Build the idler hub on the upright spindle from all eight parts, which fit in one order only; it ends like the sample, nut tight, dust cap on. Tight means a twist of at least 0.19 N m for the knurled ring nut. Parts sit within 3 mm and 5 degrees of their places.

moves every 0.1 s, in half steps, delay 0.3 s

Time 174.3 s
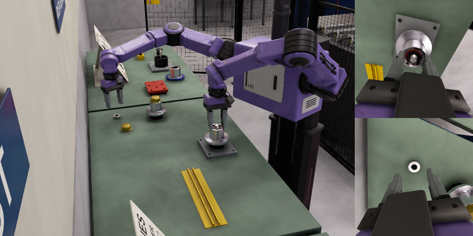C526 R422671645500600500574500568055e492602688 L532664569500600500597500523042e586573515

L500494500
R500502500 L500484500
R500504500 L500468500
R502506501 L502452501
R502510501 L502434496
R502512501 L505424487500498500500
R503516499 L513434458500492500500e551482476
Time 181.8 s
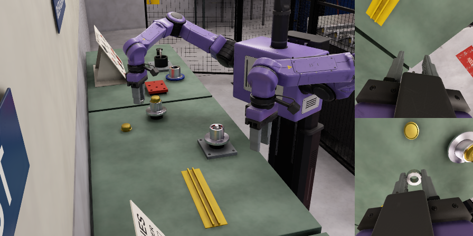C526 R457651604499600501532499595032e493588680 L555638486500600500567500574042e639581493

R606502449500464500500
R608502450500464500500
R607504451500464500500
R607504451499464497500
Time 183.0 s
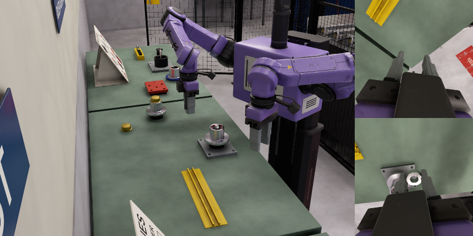C526 R509652580499600501471499596032e493580661 L555638486500600500567500574042e639581493

R585510457498470499500
R562522470498478499500
R538532481
R517534490
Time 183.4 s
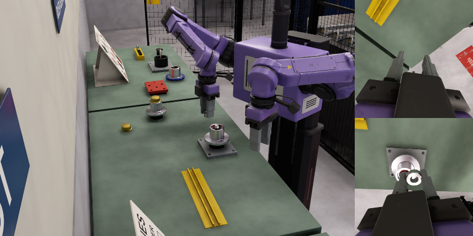C526 R525653572499600501453499588032e494577648 L555638486500600500567500574042e639581493

R506528496
hold
hold
hold
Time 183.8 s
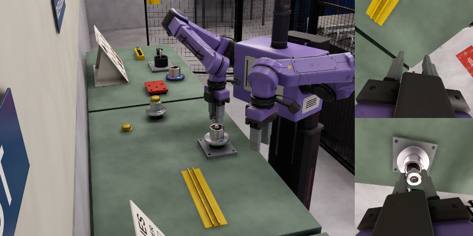C526 R531657569500600501446499584032e495578640 L555638486500600500567500574042e639581493

hold
R500500500
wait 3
R502500501
R502502501
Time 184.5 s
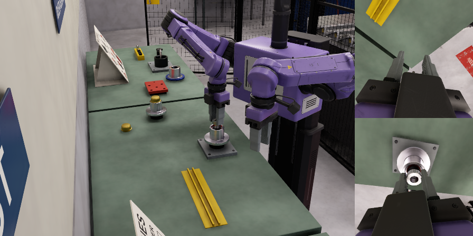C526 R531659569500600500446500584032e494579639 L555638486500600500567500574042e639581493

R502504501
R502504501
R502506501
R500506500
R500506500
R500506500
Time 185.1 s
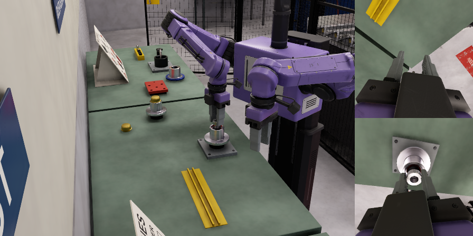C526 R532660569500600500446500584032e494579639 L555638486500600500567500574042e639581493

R500508500
R500508500
R500508500
R502506501
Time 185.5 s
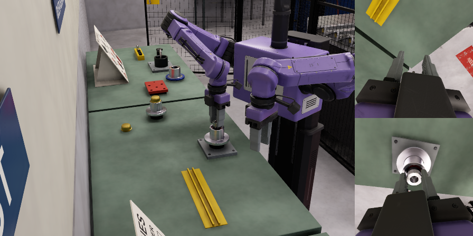C526 R532661569500600500446500584032e494579638 L555638486500600500567500574042e639581493

R502508501
R500500500
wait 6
R502500501500506500500
R502502501500516500500
R502502501500536500500
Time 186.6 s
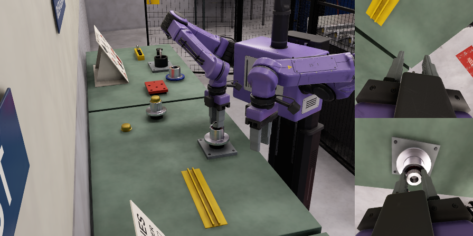C526 R532662569500600500446500584032e494580638 L555638486500600500567500574042e639581493

R502502501500558500500
R502502501500580500500
R502504501500600500500
R502502501500612500500
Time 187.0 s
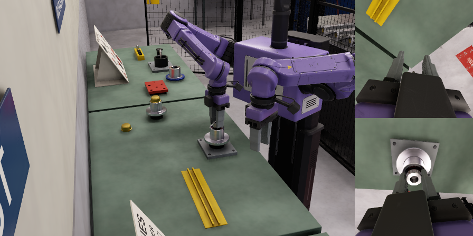C526 R532662569500600500456499590032e494579638 L555638486500600500567500574042e639581493

R503502499500618500500
R503502499500620500500
R503504499500620500500
R503502499500620500500
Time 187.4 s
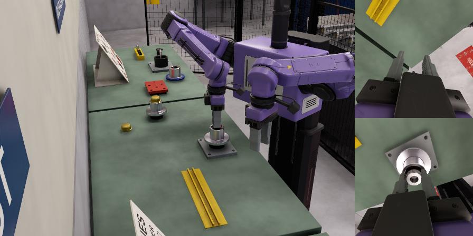C526 R532662569500600501509499600032e494579638 L555638486500600500567500574042e639581493

R503502499500620500500
R501502498500620500500
R501504498500620500500
R501502498500622500500
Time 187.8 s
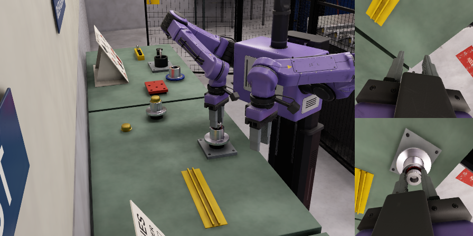C526 R532662569500600501569499572032e494579638 L555637486500600500567500574042e639581493

R501502498500622500500
R501502498500622500500
R499502497500620500500
R499504497500620500500
